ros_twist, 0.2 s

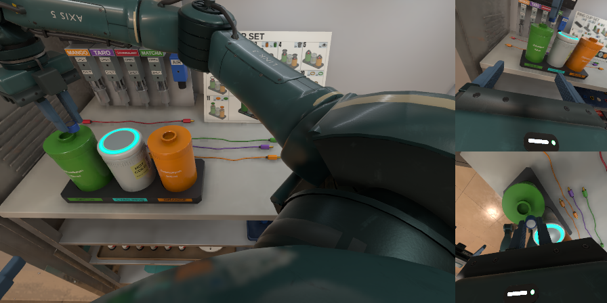R 558 -94 214, -1 -1 -100, 28 -96 0, 22. L 433 127 126, 66 -73 -18, -75 -67 0, 105. Base. Head -48 46. Camera 84 -59 478, 47 -52 -72, -74 -67 0

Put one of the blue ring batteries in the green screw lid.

right_twist: {linear: {x: 0.059, y: 0.062, z: -0.016}, angular: {x: 0.00, y: 0.00, z: 0.00}}
right_gripper: {position: 0.013}
left_twist: {linear: {x: 0.000, y: 0.000, z: 0.000}, angular: {x: 0.00, y: 0.00, z: 0.00}}
left_gripper: {position: 0.105}
cmd_vel: {linear: {x: 0.000, y: 0.000}, angular: {z: 0.00}}
head: {pan: 0.00, tilt: 0.00}
